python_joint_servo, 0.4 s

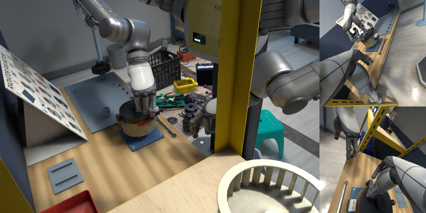R joints 106 40 -96 105 -99 39 -137, 518 87 109, 0 0 -100, 59 81 0, 6, tips 17 35 122, 18 66 124, 7 47 80, -11 44 71. L joints 103 96 -126 127 -70 22 153, 429 265 67, 0 0 -100, -56 83 0, 104, tips 9 10 133, 26 -112 134, 7 -112 135, -11 -43 71. Torso joints 661. Base. Camera 901 583 553, -53 -63 -56, -72 69 -8
right.servo_j([1.851, 0.694, -1.671, 1.838, -1.733, 0.676, -2.385])
right.gripper.move(0.006)
right.move_thumb(0.017, 0.035, 0.122)
right.move_index(0.018, 0.066, 0.124)
right.move_middle(0.007, 0.047, 0.080)
right.move_ring(-0.011, 0.044, 0.071)
left.servo_j([1.799, 1.683, -2.202, 2.224, -1.230, 0.388, 2.665])
left.gripper.move(0.104)
left.move_thumb(0.009, 0.010, 0.133)
left.move_index(0.026, -0.112, 0.134)
left.move_middle(0.007, -0.112, 0.135)
left.move_ring(-0.011, -0.043, 0.071)
torso.move(0.661)
base.move(0.000, 0.000, 0.000)

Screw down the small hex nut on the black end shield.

right.servo_j([1.851, 0.694, -1.671, 1.839, -1.734, 0.676, -2.384])
right.gripper.move(0.000)
right.move_thumb(0.019, 0.043, 0.122)
right.move_index(0.019, 0.058, 0.124)
right.move_middle(0.007, 0.048, 0.080)
left.gripper.move(0.103)
left.move_thumb(0.008, 0.010, 0.133)
left.move_middle(0.007, -0.113, 0.135)
